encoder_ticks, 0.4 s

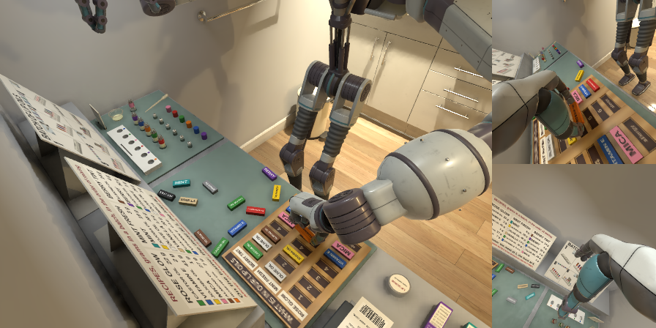R joints 90 32 -43 107 53 -113 50, 696 -121 547, 0 0 -100, 100 0 0, 119, tips 21 -13 152, 30 130 154, 6 130 155. L joints 80 63 -88 87 121 -67 -90, 606 362 85, 0 -1 -100, 19 98 -1, 33, tips 21 -21 153, 22 -94 154, 9 -56 79. Torso joints 545. Camera 1001 578 782, -47 -52 -71, -71 70 -4
3072,2409,1561,3264,2650,766,2617,119,21,-13,152,30,130,154,6,130,155,2962,2764,1049,3039,3420,1283,1028,33,21,-21,153,22,-94,154,9,-56,79,545

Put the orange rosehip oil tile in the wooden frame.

3072,2408,1560,3262,2650,766,2617,119,21,-13,152,30,130,154,6,130,155,2943,2780,1061,2931,3454,1278,982,18,22,-35,151,23,-80,152,9,-56,79,545
